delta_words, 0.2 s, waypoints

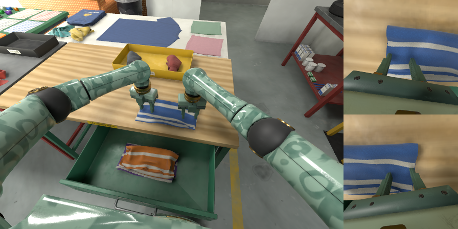R 81 537 412, 0 100 0, 100 0 -3, 46. L -119 536 456, 0 100 0, 94 0 -35, 46. Base. Head 10 52. Camera 1406, 0 79 62, 100 0 0

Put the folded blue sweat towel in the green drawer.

R down 5 tipaway 0 L down 6 near 1 tipaway 0 B500500500
